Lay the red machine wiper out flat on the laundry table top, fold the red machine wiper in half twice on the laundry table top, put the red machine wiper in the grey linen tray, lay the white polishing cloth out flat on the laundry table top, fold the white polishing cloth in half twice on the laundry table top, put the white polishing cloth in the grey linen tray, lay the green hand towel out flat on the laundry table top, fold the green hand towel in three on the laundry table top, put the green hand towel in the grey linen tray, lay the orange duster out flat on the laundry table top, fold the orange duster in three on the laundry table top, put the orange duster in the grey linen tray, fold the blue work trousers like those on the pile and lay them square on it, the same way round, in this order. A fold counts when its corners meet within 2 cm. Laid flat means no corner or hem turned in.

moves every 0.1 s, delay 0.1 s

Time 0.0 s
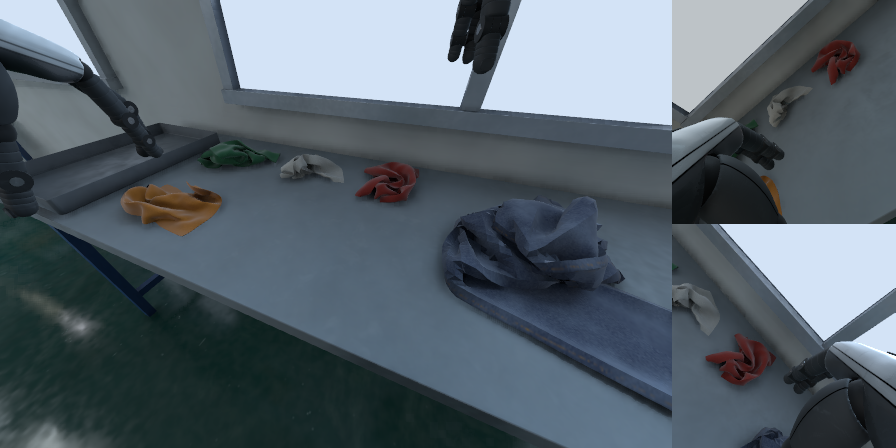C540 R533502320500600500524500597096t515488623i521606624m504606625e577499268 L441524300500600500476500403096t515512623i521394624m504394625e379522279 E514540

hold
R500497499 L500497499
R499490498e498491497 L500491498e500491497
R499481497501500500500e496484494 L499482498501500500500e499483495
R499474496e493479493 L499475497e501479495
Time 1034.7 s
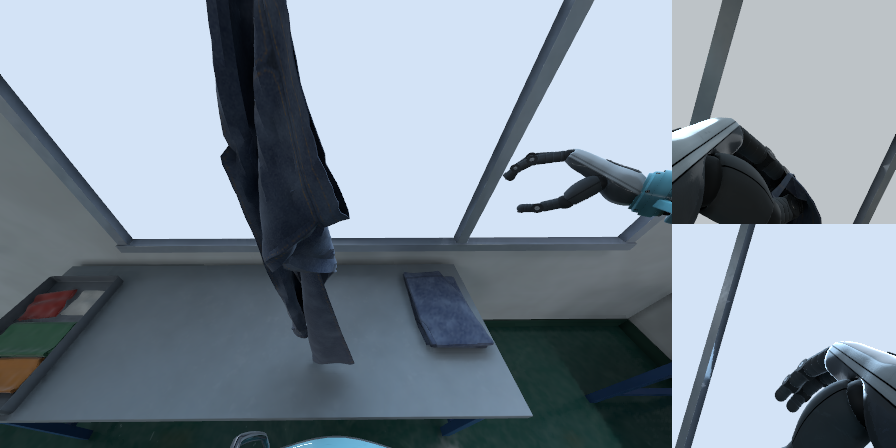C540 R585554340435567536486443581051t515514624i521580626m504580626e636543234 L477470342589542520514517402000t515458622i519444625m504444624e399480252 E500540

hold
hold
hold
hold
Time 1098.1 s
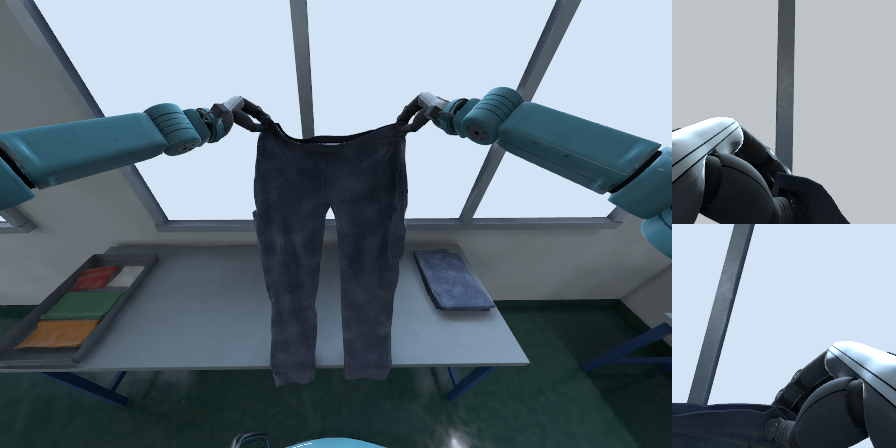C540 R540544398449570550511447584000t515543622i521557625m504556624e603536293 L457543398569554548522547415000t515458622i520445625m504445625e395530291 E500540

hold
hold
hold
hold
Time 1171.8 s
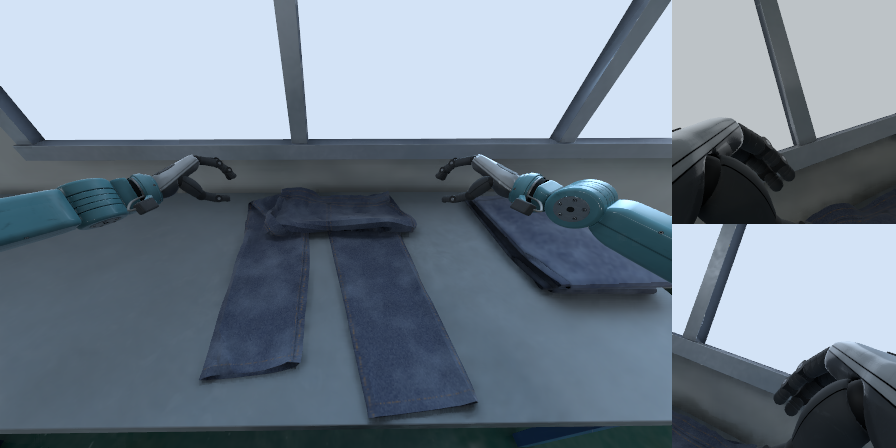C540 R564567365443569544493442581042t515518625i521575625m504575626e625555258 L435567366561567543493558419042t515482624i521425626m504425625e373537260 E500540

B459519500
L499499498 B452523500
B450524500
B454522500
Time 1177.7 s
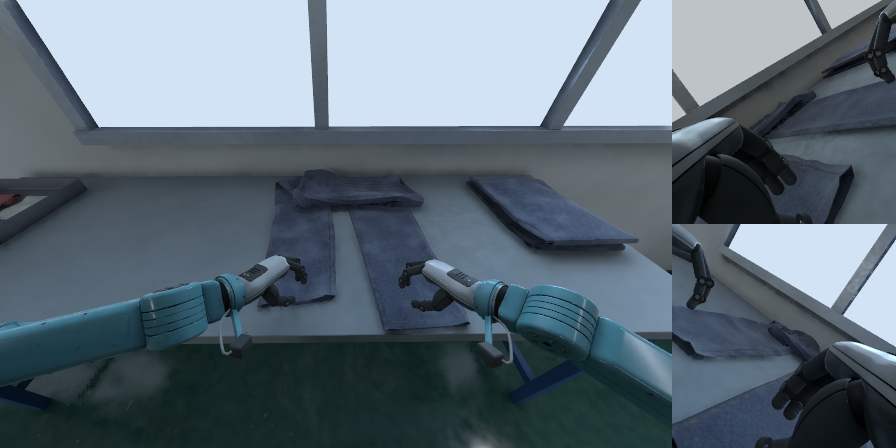C540 R540603317466591522460464584030t516525624i521569625m504570625e622581240 L478603320534591522460536416030t515475624i521431625m504430625e381569264 E500540

R505504513490505487500 L501505525490495513500t500502500i500499500m500500501e522488533
R505505513490505487500 L501505525490495513500m500500501
R505505513490505487500 L501505526491494513500i500497501
R505504513490505487500 L501504525491494513500
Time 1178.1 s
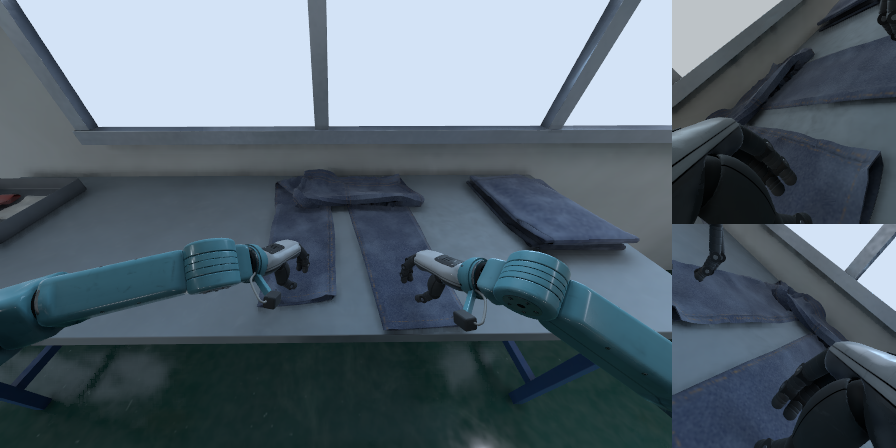C540 R543605323488599508462488592031t515524625i521570626m504569625e615583256 L478605332512599508462512408031t515476624i521430625m504430626e393564280 E500540

R504505512491505487500 L501504523491495513500
R502510507494503492500 L501510514494497508500
R501515503498501497500 L500515505498499503500
R500514500 L499514499
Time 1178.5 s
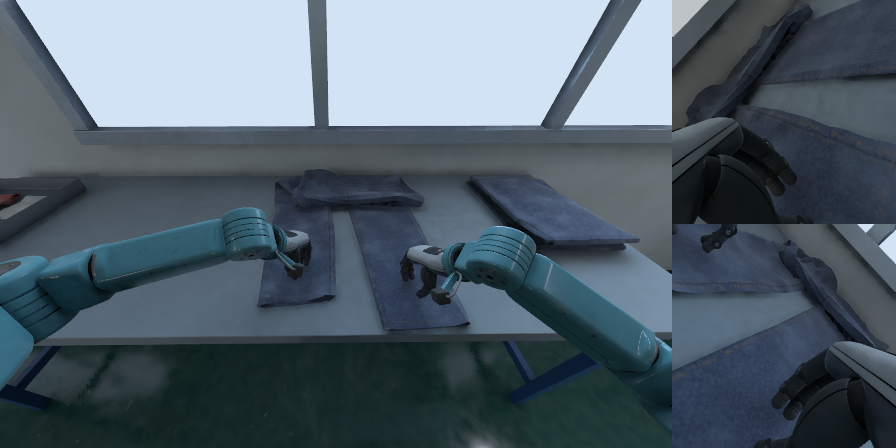C540 R544608326500600499465500594031t515523625i521570626m504569625e610583263 L477609337500600499466499406031t515476624i521430626m504430626e401562286 E500540

R500509500 L500509499
Rm500501500
R500504499 L500504498
R498504497 L500504493
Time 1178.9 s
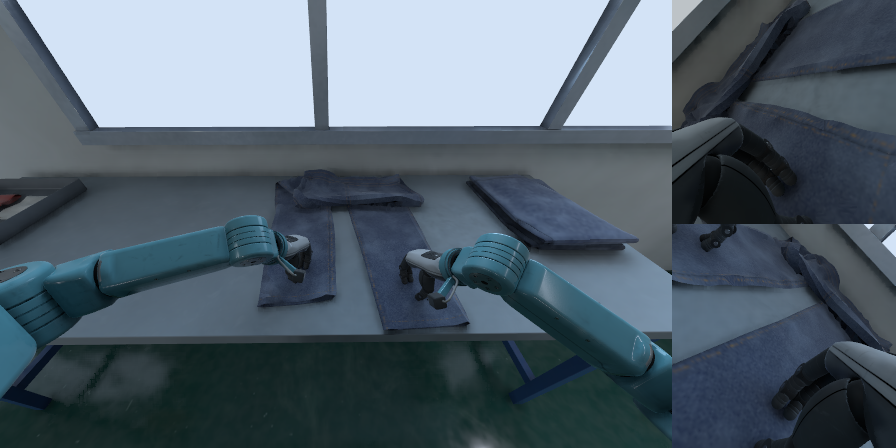C540 R545611326500600500465500594031t515523625i521570626m504570625e609584262 L477611338500600501466501406031t515477624i521430626m504430625e401564286 E500540

R496504493 L500504486m500499500
R495504490m500501501 L500504481
R495504489t500500499i501499499 L500503480t500500501e495500496
R496504489 L500503480e495499496
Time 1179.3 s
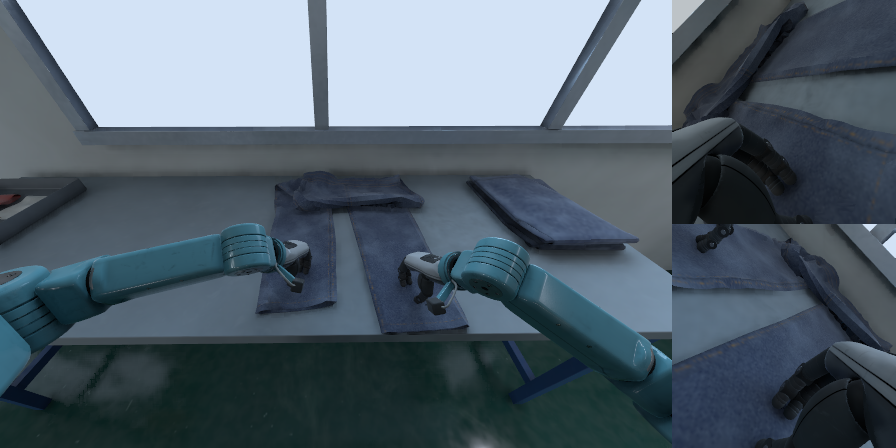C540 R543611324500600501466499594031t515525624i521571626m504570625e609585262 L477611332500600501466501406031t515476624i521430626m504429625e400564285 E500540

R496504490t500499500 L500503481m500501500
R497504494t500498500 L500503487i500501499
R498504497t500501500m500499500 Lt501502500
Rt501505499i499497499m500497499
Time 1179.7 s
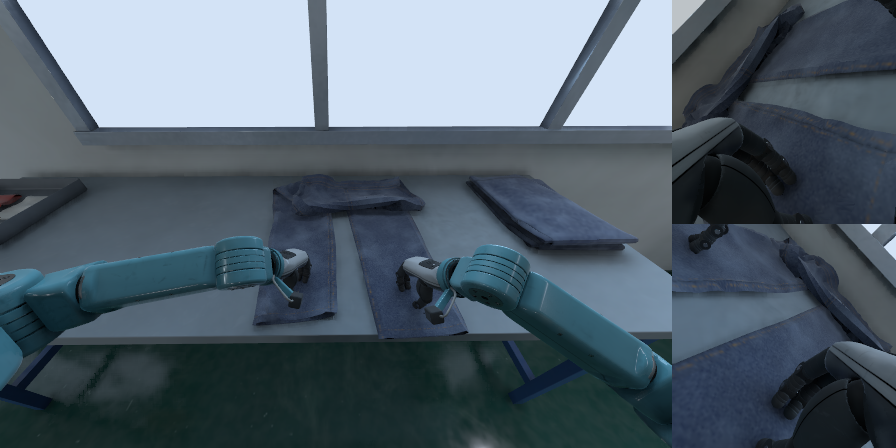C540 R542611321500600501466499594030t515525624i522570625m504570625e609586261 L478611327500600501466501406030t515475625i521430625m504429625e398565284 E500540

Rt501506499 Lt501503500
R500504499499500500500
R500503499i500498500 L500503499t501503500
Rt500501500 Lm501501499
Li500500501
R500503497t500499501i500500501 L500503494t501503501m500501500
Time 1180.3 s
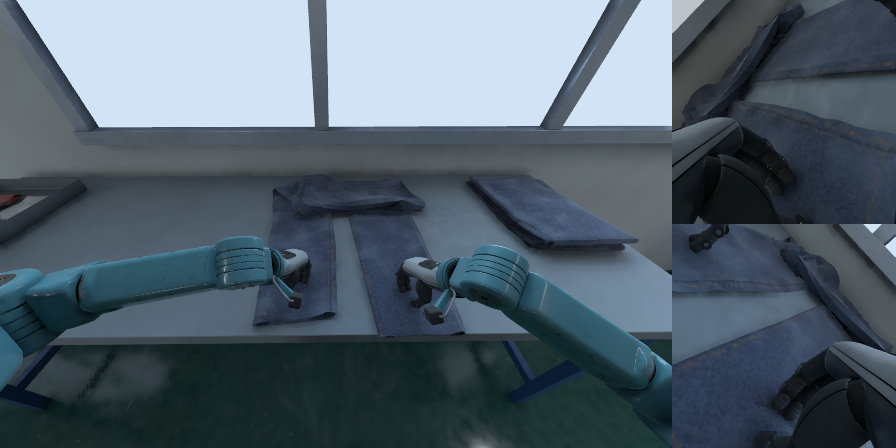C540 R542611321500600500466500594024t515529623i521568624m504568624e609586261 L478611327500600501466500406031t515476624i521430625m504430625e398565284 E500540

R500503492t500498501m500500501 L499503485t500499500
R500503488 L499503478t500494499i500503499m500502500
R500504486 L499503474t500495499m500502500
R500504487m500498500 L500503475t500498500i500502499
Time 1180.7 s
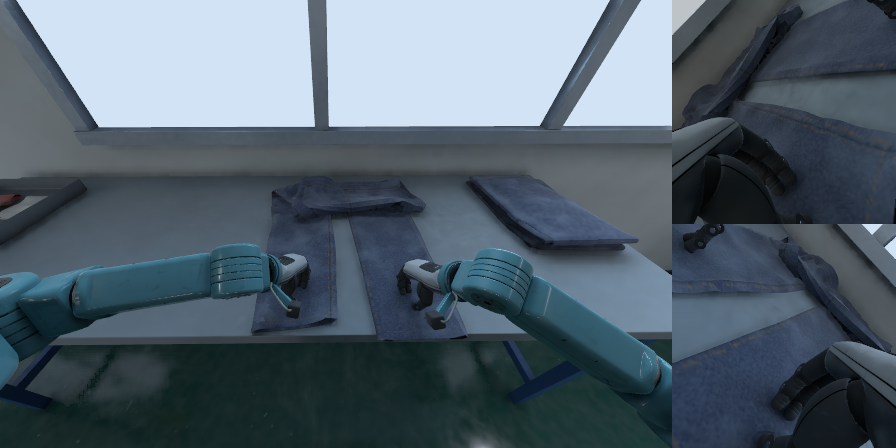C540 R542611319500600501466499594025t515529624i521569625m504569625e610586260 L477611322500600501466501406029t515474624i521430626m504430625e397565282 E500540

R501504487t500498501e506498495 L500504476t500501500
R501504489 L500504481
hold
R500500498 L499499496t500502501i500500501
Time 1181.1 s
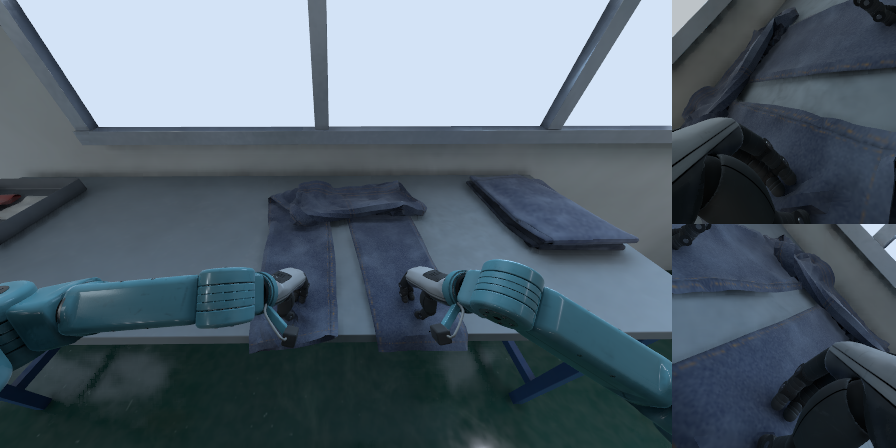C540 R542611314500600501466499594025t515528624i521568625m504568625e612585258 L478611313500600501466501406026t515472623i521431625m504431625e396567281 E500540

R500493499 L499492498m500500501
R500488500501499502500 L498487500501501498500t500502501e494490499
R499486502504498507500t500498500i500501500m500501500 L495487503503502493500t500502500i500499500m500499500
R499489503505496510500t500496500i500503500m500504500 L493489504505504490500t500504500i500498500m500497500
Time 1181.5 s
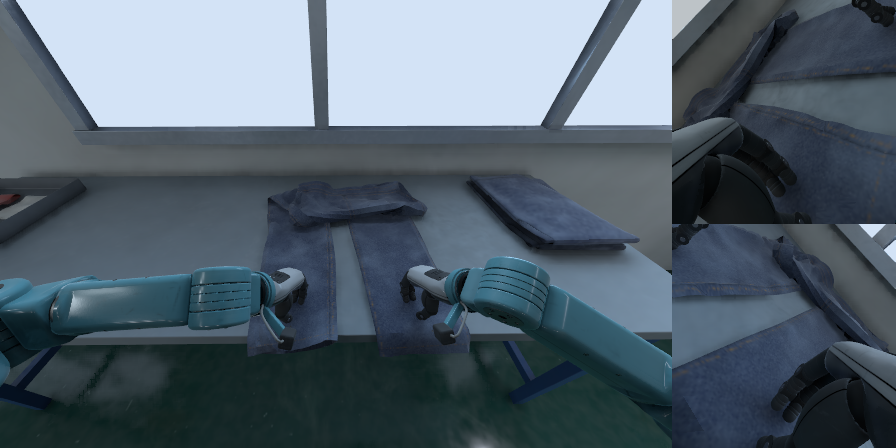C540 R542608313499600501465499594026t515527624i521568625m504567625e612584258 L477608312501600501466501406028t515474624i521431626m504431626e395565281 E500540

R498491503505496511500t500495500i500504500m500504500 L491490504506504489500
R499491503506496511500m500504500 L491491504506504489500t500504500i500498500m500497500
R499491504506496511500i500502500 L491491504506504489500
R499493503505497509500 L494493503504503491500
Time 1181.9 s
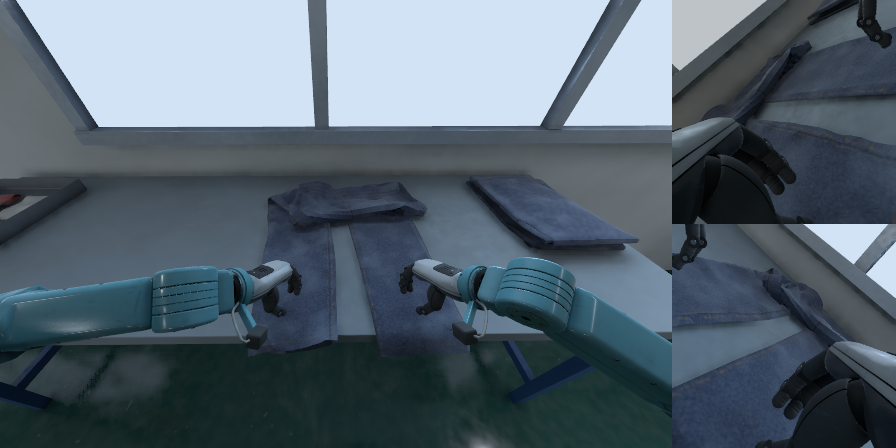C540 R541604315484598508461486591034t515522625i521572625m504571625e617582252 L474604314516598508462514409034t515478624i521429626m504428626e385563272 E500540

R499497502 L497497502
hold
hold
hold
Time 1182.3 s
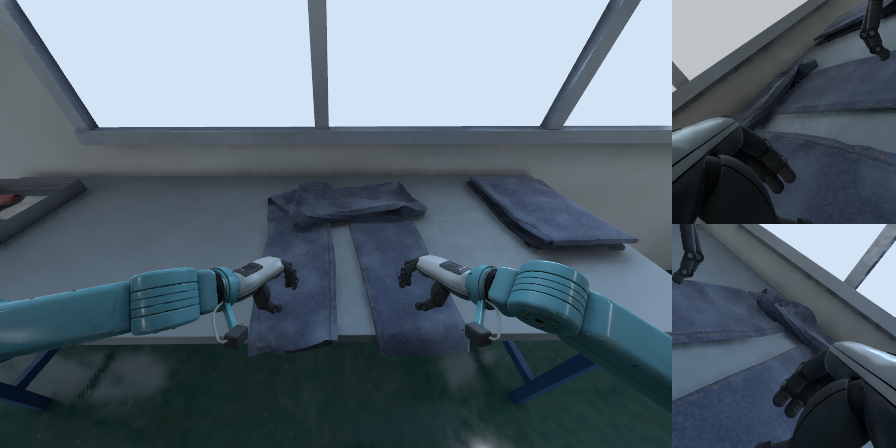C540 R540602316476596512460479589036t515522624i521572625m504573625e619581249 L473602315524596511461520410036t514479624i521428626m504427626e381563267 E500540

hold
B493505500
B480514501
L498499498501500500500 B467523502
B461527502
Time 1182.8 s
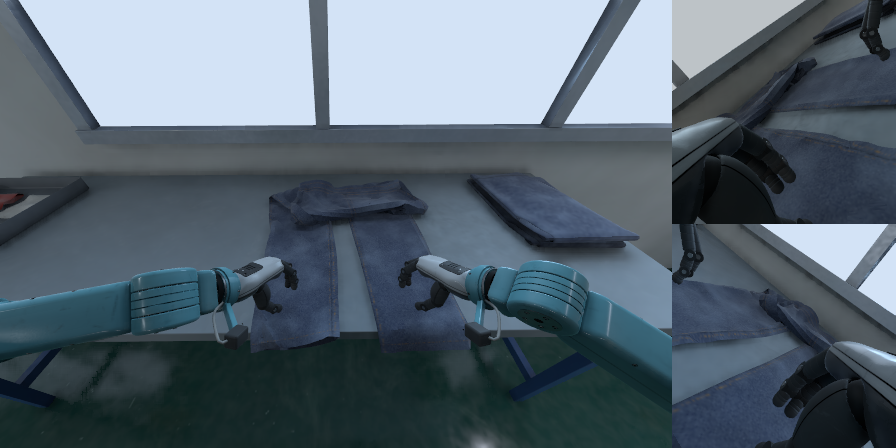C540 R540603316476596511460480589036t515522624i521572625m504573625e619581248 L473602315524597511461520410036t514479624i521428626m504427626e380562266 E500540

B463526502
B471520501
B485510501
hold
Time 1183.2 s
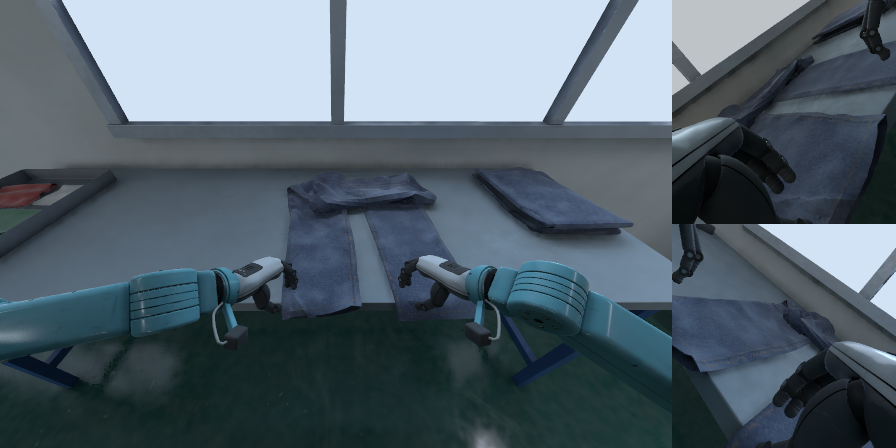C540 R540602316476596512460479589036t515522624i521572625m504573625e620581249 L473602315524596512461521411036t514479624i521428626m504427626e381563267 E500540

L502501502
hold
hold
hold
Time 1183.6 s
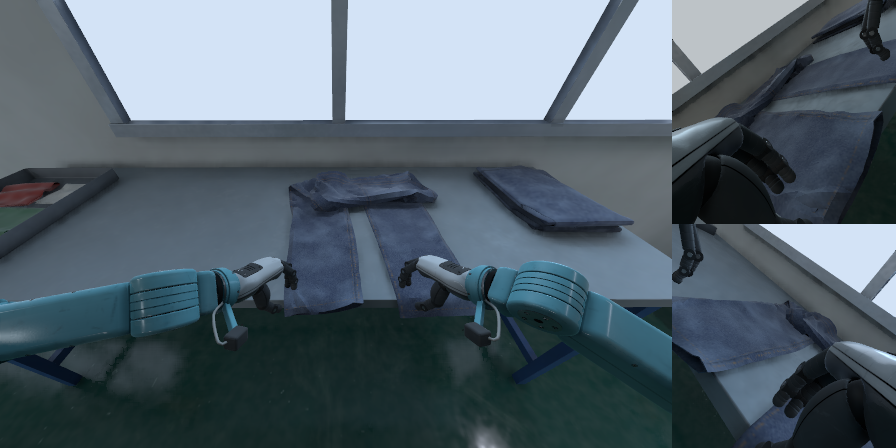C540 R540602316476596512460479589036t515522624i521572625m504573625e619581249 L473602315524596512461521410036t514479624i521428626m504427626e381563267 E500540

hold
R495501496507501503500t500499500 L497500498505501497500
R489502491514501505500i500501500m500501500 L495500495510501494500i500499500m500499500
R486503488517501506500 L493501493513501492500
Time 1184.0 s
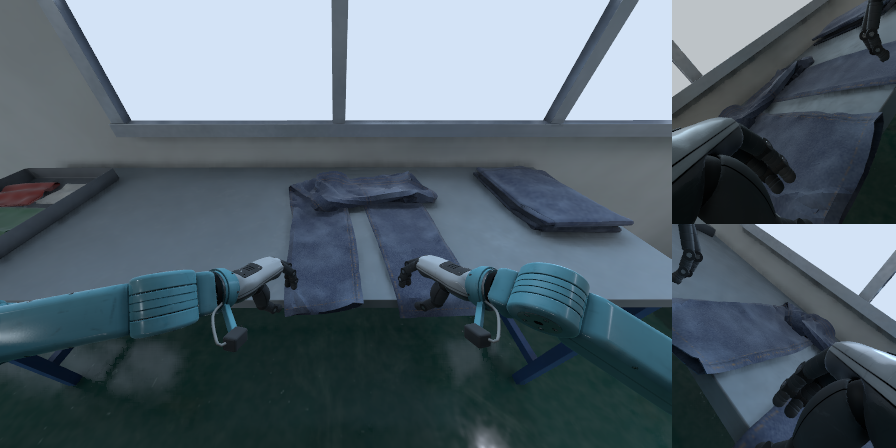C540 R539602316475596515461476589036t515522624i521572625m504573625e619582247 L473602315525596514460524411036t514479624i521428626m504427626e380563265 E500540

R486503489517501507500t501499500 L494501494513501492500t501501500
R487503490516501507500 L494501494513501493500
R487503489517501507500t500499500m500501500 L494501494513502493500i500499500m500499500
R486503489517502507500t500499500 L494501494513502492500t500501500
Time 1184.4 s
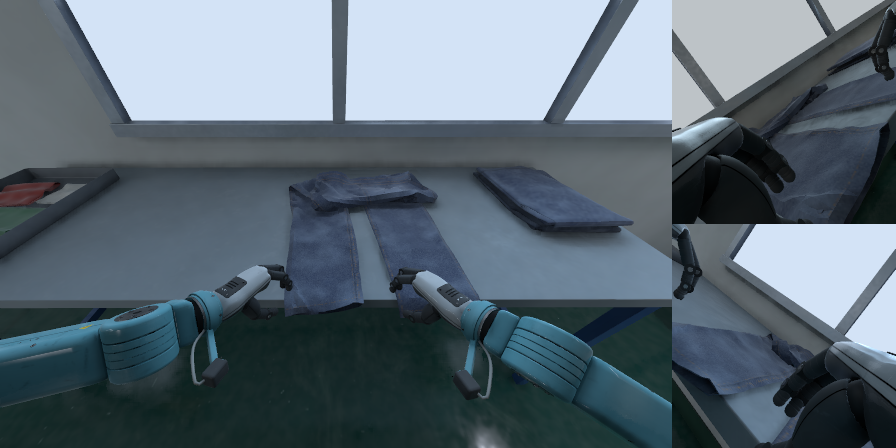C540 R533603312466586538466452581038t515521624i521573625m504573625e617589234 L470602313536588531463544418038t515480624i521427626m504427626e375566254 E500540

R486503490517502507500t500499500i500501500 L494502494513501492500
R486503491517502507500 L494502494513501493500
R486504490517501506500t500499500 L494502494513502493500t500501500i500499500
R487505490517501506500 L495501493513502492500
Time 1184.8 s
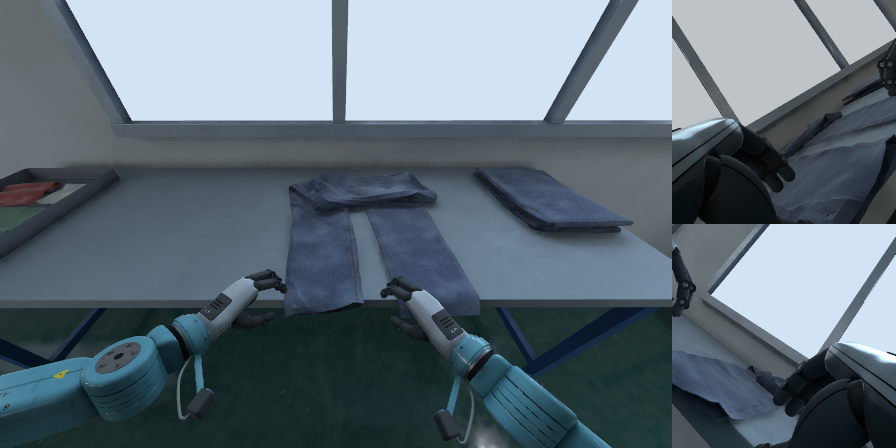C540 R527603309459570558474430566039t515520624i521574625m504574625e606600216 L468602311546577545467562429040t515480624i521426626m504426626e372568244 E500540

R487504490517502507500t500499500i500501500m500501500 L495502494513501492500t500501500m500499500e500508481
R486504490517502507500 L495502495513501493500e501508485
R486504491515501506500 L495501495512502493500e502509487
R491503494510501504500 L497501497
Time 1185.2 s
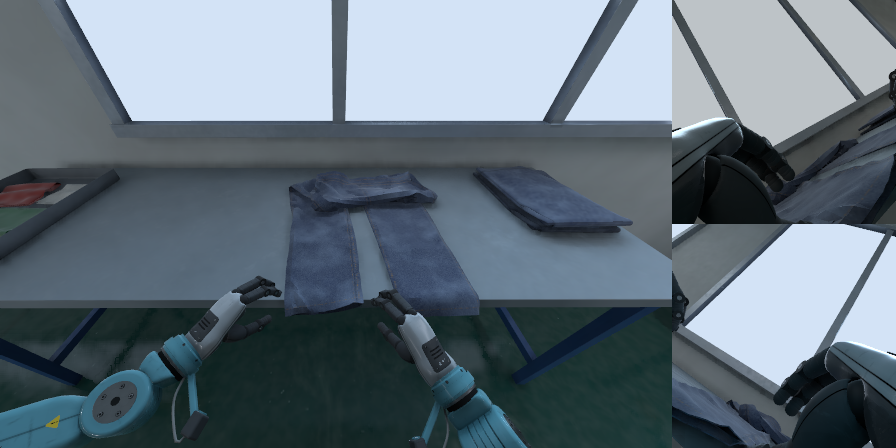C540 R521605305455550574483414548041t515519624i521575625m504575625e584606197 L466602309554562557473577442041t515481624i521425626m504425626e372572236 E500540

R496501498 L500500499503501498500
hold
hold
hold
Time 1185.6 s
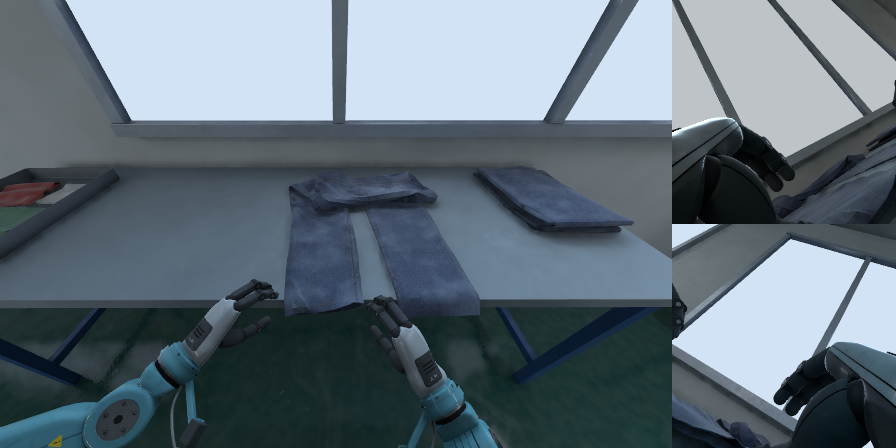C540 R519605304454541578486409540041t515519624i521575625m504575625e574607192 L466602308558555560475582448041t515481624i521425626m504425626e372573233 E500540

R496500503500506499500i500499500m500499500
R492501505500511498500
R492501504500508498500
R497501501500503499500e494500499
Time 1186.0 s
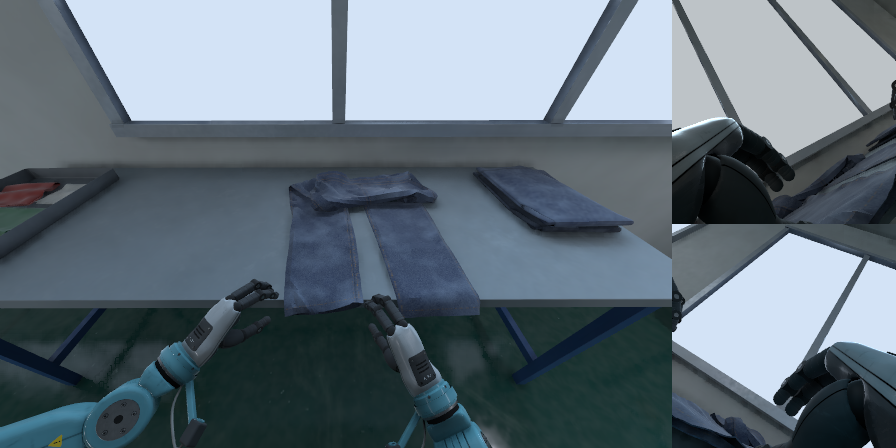C540 R517605305461542582488409541041t515519624i521575625m504575625e566607190 L466602308558555560475582448041t515481624i521425626m504425626e372573233 E500540

Re508501503
Re510501504
Re508501504
Re508501503
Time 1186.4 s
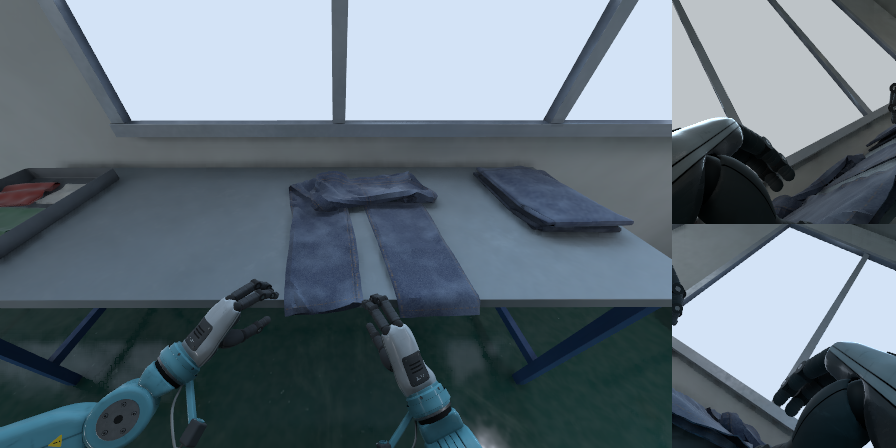C540 R517605305463542583489410541041t515519624i521574625m504574625e566607190 L466602308558555560475582448041t515481624i521425626m504425626e372573233 E500540

Re508501504
hold
Re508500504
hold
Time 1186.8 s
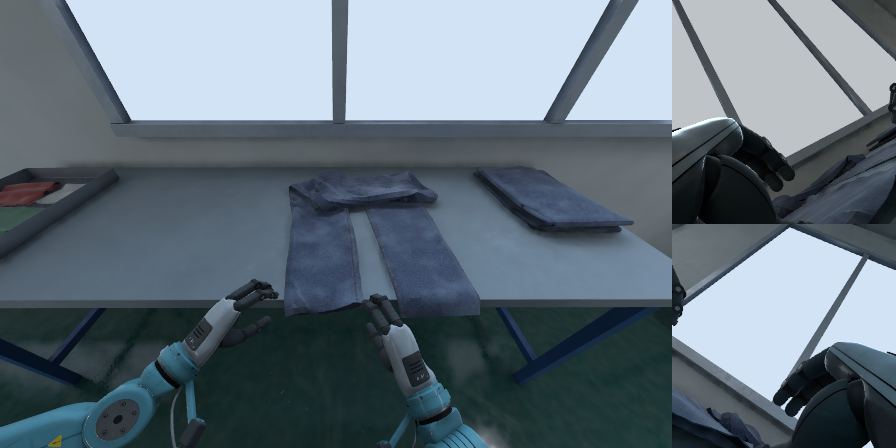C540 R517605305463542583488410541041t515519624i521574625m504574625e570608192 L466602308558555560475582448041t515481624i521425626m504425626e372573233 E500540

Re510501505
hold
Re511501506
Re514500508
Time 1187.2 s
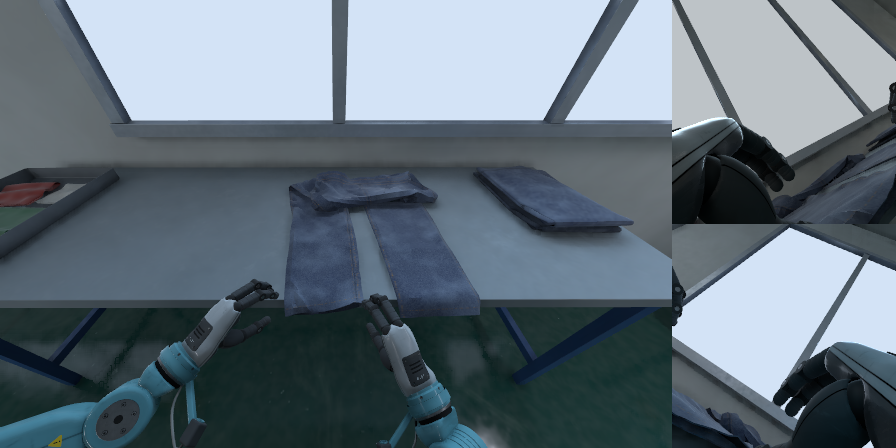C540 R517605305463542583489410541041t515519624i521574625m504574625e574608193 L466602308558555560475582448041t515481624i521425626m504425626e372573233 E500540

Re516500510
Re518500512
R500500500e522500515
R498500501501502500500t500501500e515501514
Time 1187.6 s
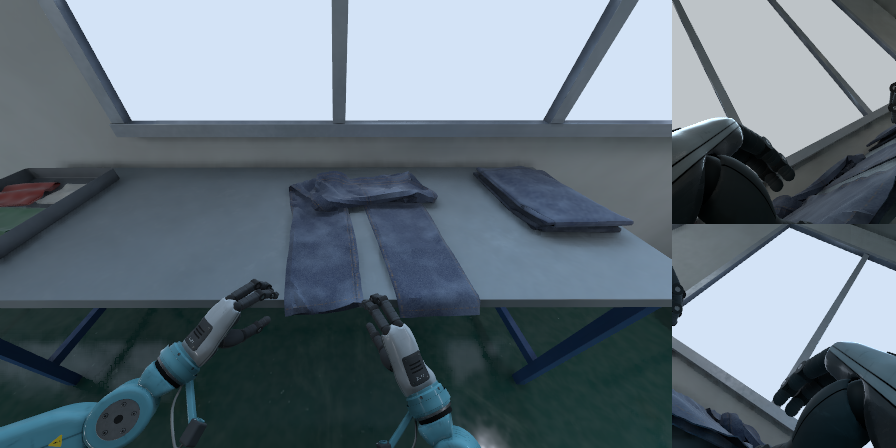C540 R517605305463542583488410541041t515519624i521574625m504574625e582608199 L466602308558555560475582448041t515481624i521425626m504425626e372573233 E500540

R494502504501507499500
R489503507501512498500
R487503508501515498500i500499500m500499500e457507495 L499500500
R487502508501515498500t500502500e463506501
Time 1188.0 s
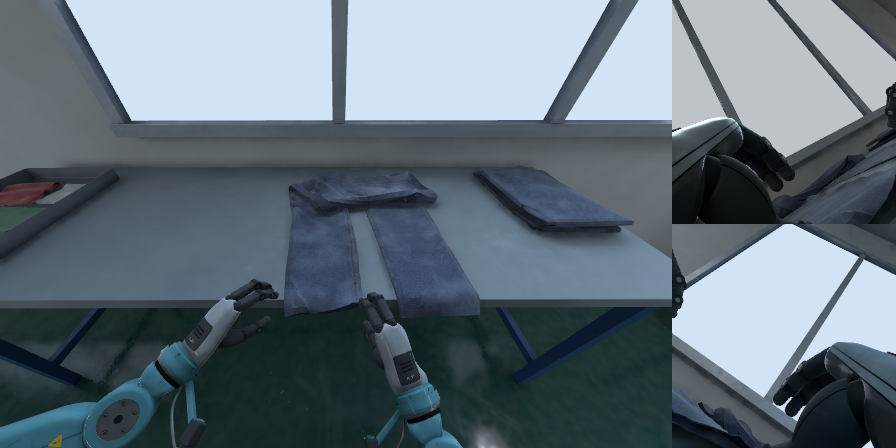C540 R514606307474542587492409541040t515520624i521574625m504574625e571610198 L466602308558555560475582448041t515481624i521425626m504425626e372573233 E500540

R488502508501515497500t500506499i500496499m500498499e465505504
R490503509501513497500t500501500i500499500m500499500e468503505
R494501510500508499500t500499500e479502506
R498500510e489502507
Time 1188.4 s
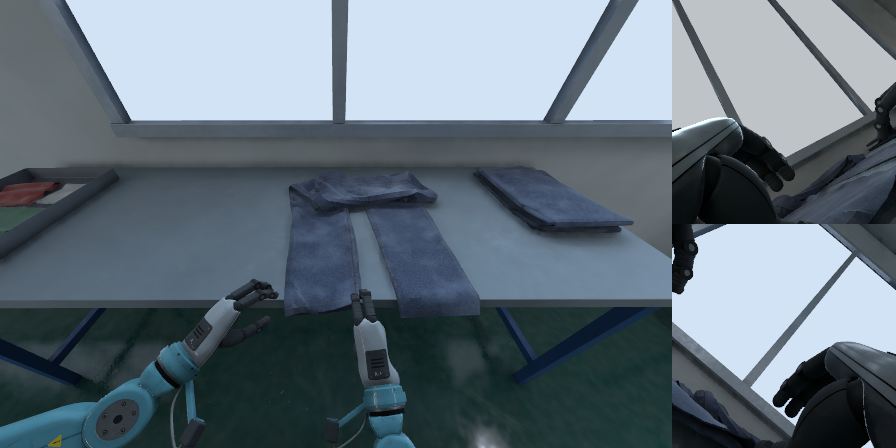C540 R510607311494541591497409541035t515523624i521572625m504573625e559612201 L466602308558555560475582448041t515481624i521425626m504425626e372573233 E500540

R500500511500500500500
R500500510
R501500506
hold
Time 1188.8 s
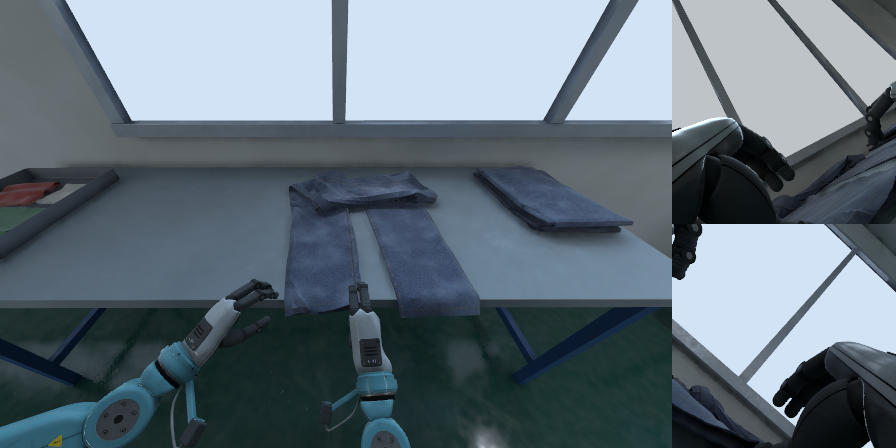C540 R510607315494541591497409541037t515521624i521573625m504573625e557613203 L466602308558555560475582448041t515481624i521425626m504425626e372573233 E500540

hold
hold
R499501502
R499501504
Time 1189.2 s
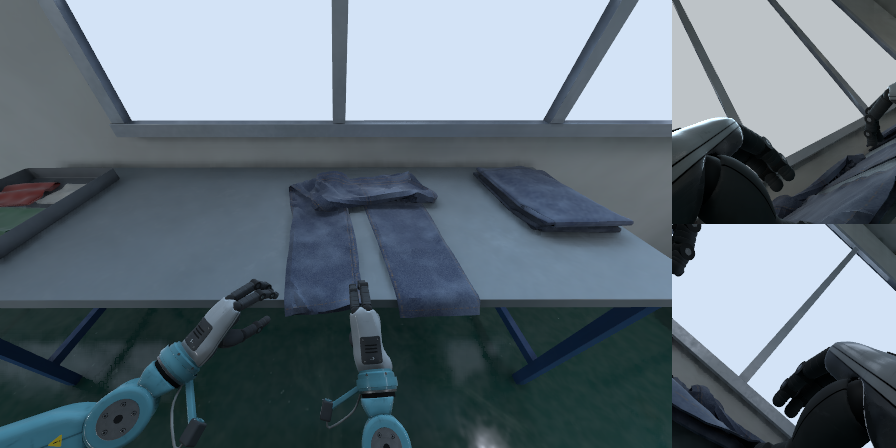C540 R510607316494541591497409541037t515521624i521573625m504573625e557613203 L466602308558555560475582448041t515481624i521425626m504425626e372573233 E500540

R500501507
R500500508
R500499508
R500497508
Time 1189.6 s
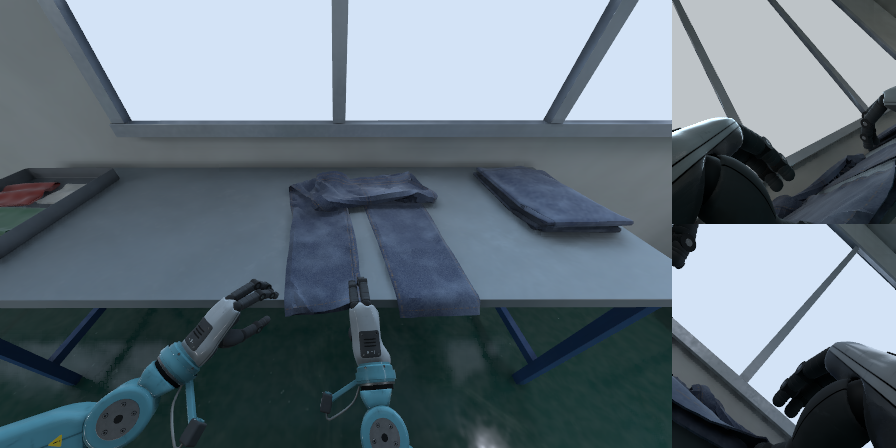C540 R510607319494541591497409541037t515521624i521573625m504573625e556613205 L466602308558555560475582448041t515481624i521425626m504425626e372573233 E500540

R499496507
R499495507e498501507
R498496507e501502509
R498497507e502502509
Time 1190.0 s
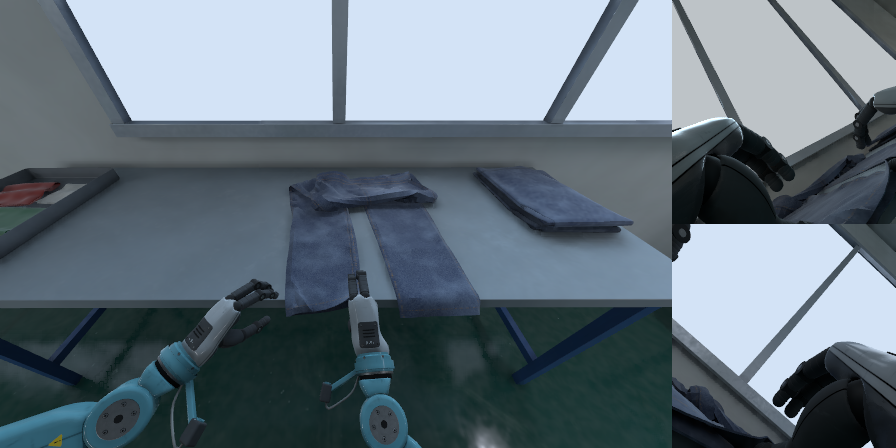C540 R510606322494541591497409541037t515521624i521573625m504573625e555614209 L466602308558555560475582448041t515481624i521425626m504425626e372573233 E500540

R499499504
hold
hold
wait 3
Re507502505
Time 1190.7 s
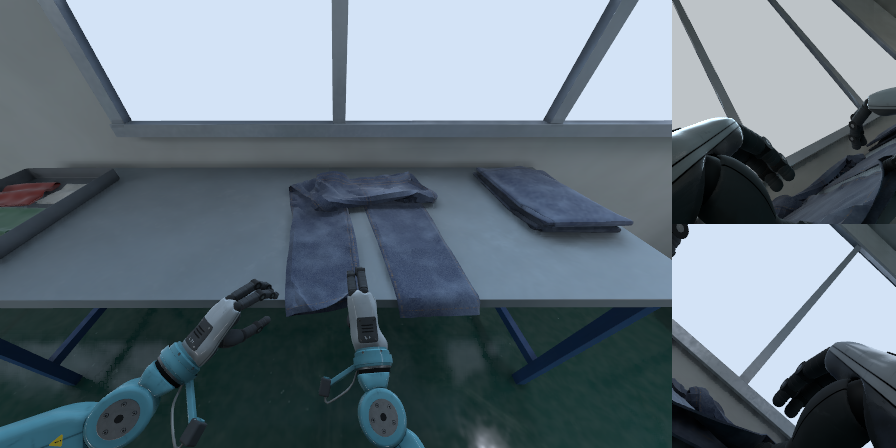C540 R509605323494541591497409541037t515521624i521573625m504573625e555614210 L466602308558555560475582448041t515481624i521425626m504425626e372573233 E500540

Re520504515
Re529504524
Re532502529
Re532500532
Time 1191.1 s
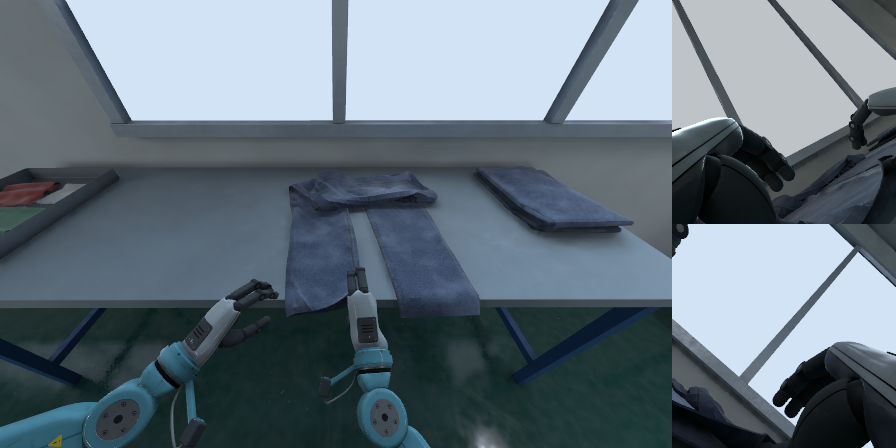C540 R509605323494541591497409541037t515521624i521573625m504573625e565616219 L466602308558555560475582448041t515481624i521425626m504425626e372573233 E500540

R500500501499500500500e529498533
R500500502494500500500e515498521
R500500503487500499500e499500506
R499499503483500499500e493501504
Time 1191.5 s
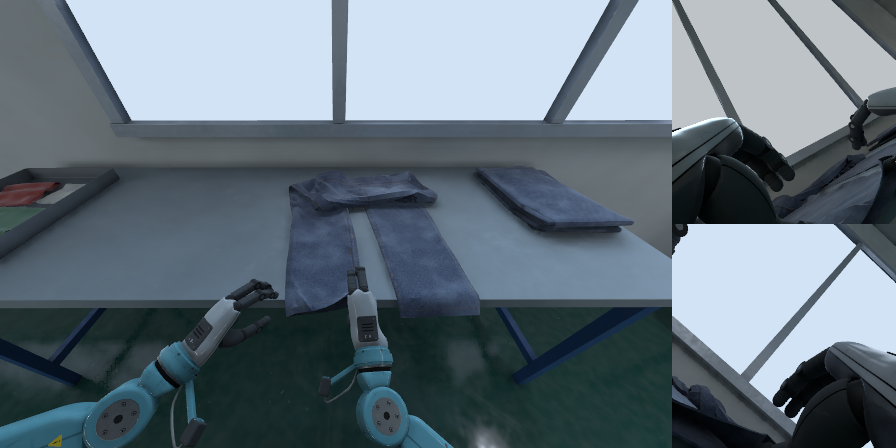C540 R509605323494544590497410544037t515521624i521573625m504573625e573615227 L466602308558555560475582448041t515481624i521425626m504425626e372573233 E500540

R499499504483500499500e493501509
R499500505483500499500e495499517
R499501505482500499500e497498524
R499501505482500499500e495498524
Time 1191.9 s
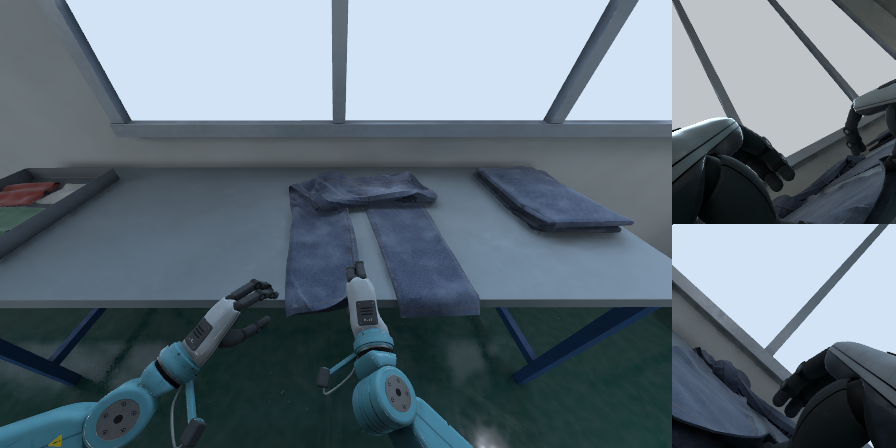C540 R509606325496567574496425567037t515521624i521573625m504573625e570615234 L466602308558555560475582448041t515481624i521425626m504425626e372573233 E500540

R499501504482500499500
R499501504483500499500e491497524
R499502505483500499500t500501500i500499500m500499500e494494529
R500503505482500499500e492493529
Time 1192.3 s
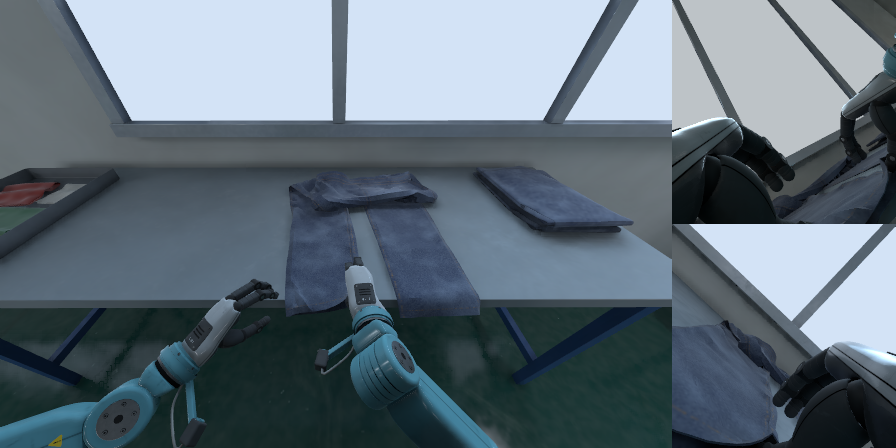C540 R509607326496582558495442581037t515521624i521573625m504573625e567614241 L466602308558555560475582448041t515481624i521425626m504425626e372573233 E500540

R500502504482500499500i500498500m500499500
R499501501488500499500t500501500i500499500
R500501498t501508499i500495499m500497499
R501502496t500503500i500496500m500496500
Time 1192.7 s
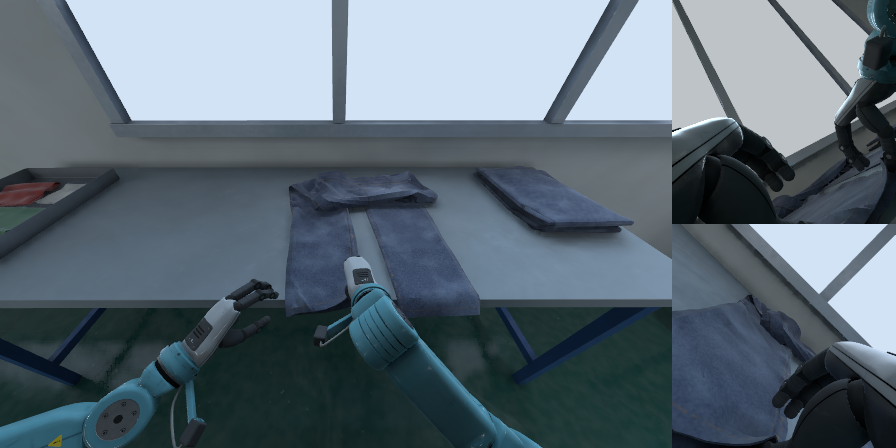C540 R509609326498593538494462592035t515522624i521571625m504572625e563612251 L466602308558555560475582448041t515481624i521425626m504425626e372573233 E500540

R501502496500500500500t500504500i500496500m500494500
R500502496t499502501i500497501
R501501497t500505500i500496500m500496500
R501501497t500504500i500495500m500496500
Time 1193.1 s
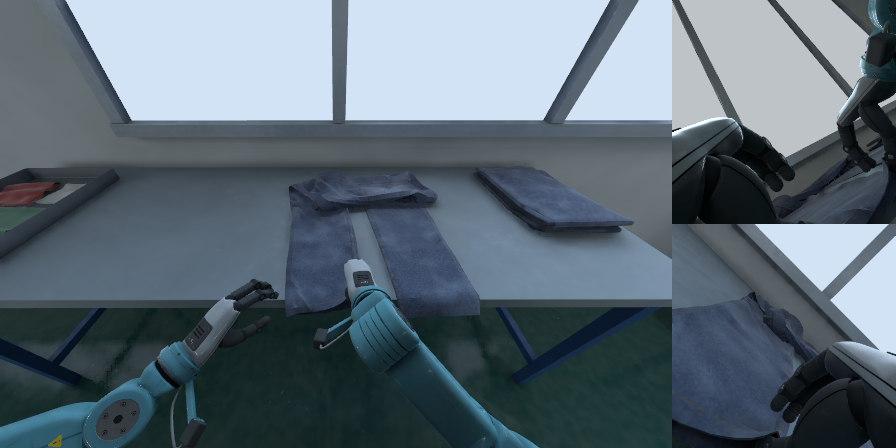C540 R509609325498593537494463593024t515527624i521566625m504566625e563612249 L466602308558555560475582448041t515481624i521425626m504425626e372573233 E500540

R500502497t500504500i500494500m500496500
R500502497t500504500i500495500m500496500
R500501497t500504500i500494500m500496500
R500501498t500504500i500494500m500495500
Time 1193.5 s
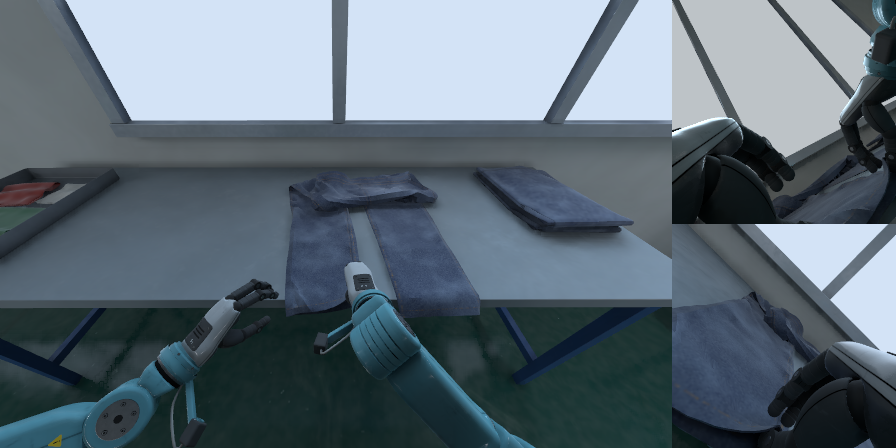C540 R509610323498593537494463593012t516533624i521559626m504561625e564613248 L466602308558555560475582448041t515481624i521425626m504425626e372573233 E500540

R500501498t500504500i500494500m500495500
Rt500504500i500494499m500495500
Rt500504500i500494499m500495500
Rt499504500i500494499m500495500
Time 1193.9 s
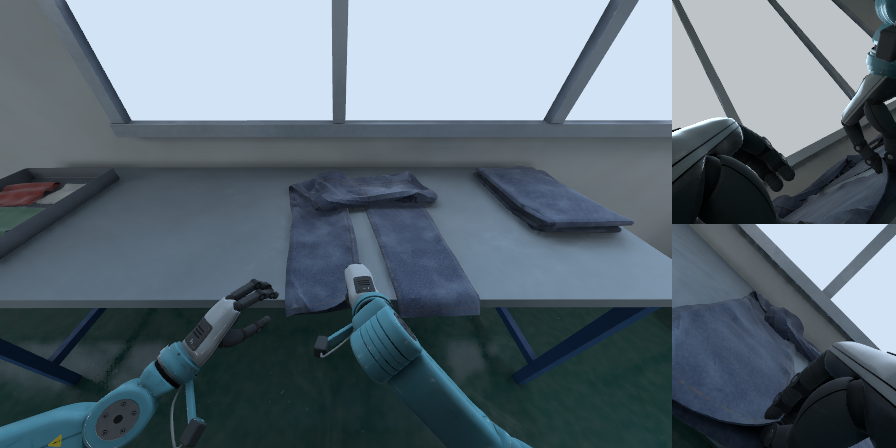C540 R509610322498593537494463593002t516537624i521553626m504555625e564613248 L466602308558555560475582448041t515481624i521425626m504425626e372573233 E500540

Rt499505500m500495500
Rt500507500m500495500
Rt500508498i499494498m500498499
Rt502519493i498487495m501494497
